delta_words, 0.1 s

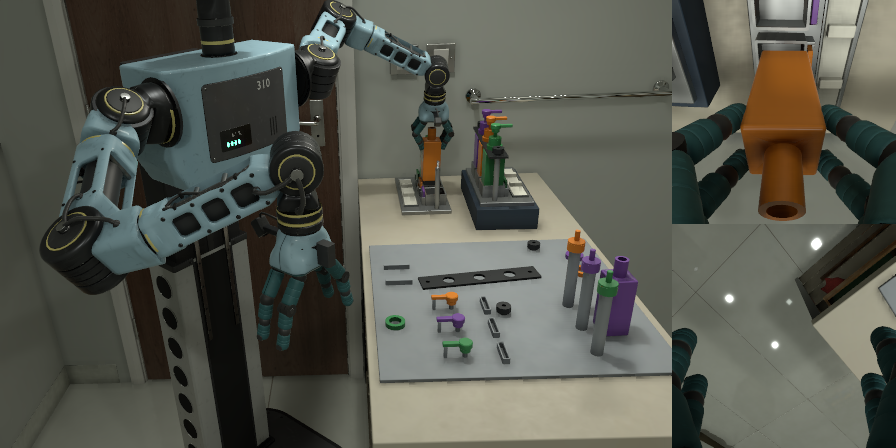R -61 472 718, 0 100 0, 65 0 76, 112, tips 19 -66 131, 19 66 131, -19 66 131, -19 -66 131. L 252 551 1703, 0 97 25, -100 0 1, 43, tips 18 29 130, 19 -30 131, -19 -30 131, -19 29 131. Base. Camera 720, -2 43 90, 100 4 0

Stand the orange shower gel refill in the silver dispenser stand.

R left 1 tipaway 0 L right 2 down 3 near 1 tipaway 0 close 15t500479494i500532488m500532488r500468488 B500500500
